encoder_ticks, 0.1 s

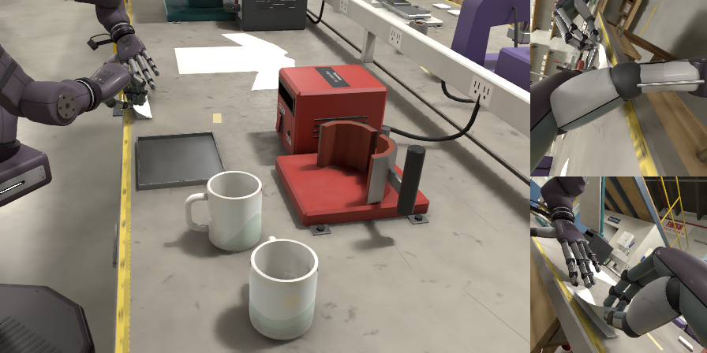R joints -43 45 14 125 -48 -48 4, 287 380 924, -10 70 -70, -10 69 71, 0, tips 16 34 141, 23 48 143, 5 43 141, -12 42 136, -27 45 121. L joints -10 -60 -65 123 -15 60 -113, 154 565 861, 44 19 -88, -66 73 -17, 114, tips 127 22 46, 24 -150 119, 5 -171 116, -18 -155 118, -41 -136 96. Torso joints 425. Camera 1119 -381 1366, -45 74 -50, 84 54 3
1556,2565,2205,3467,1505,1500,2098,0,16,34,141,23,48,143,5,43,141,-12,42,136,-27,45,121,1930,1361,1310,3444,1882,2727,763,114,127,22,46,24,-150,119,5,-171,116,-18,-155,118,-41,-136,96,425

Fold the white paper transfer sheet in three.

1566,2569,2206,3464,1484,1492,2106,0,16,49,136,19,36,138,5,39,139,-12,43,136,-27,45,121,1932,1364,1310,3447,1877,2722,763,114,127,22,46,25,-146,123,5,-171,116,-18,-159,114,-41,-137,95,425
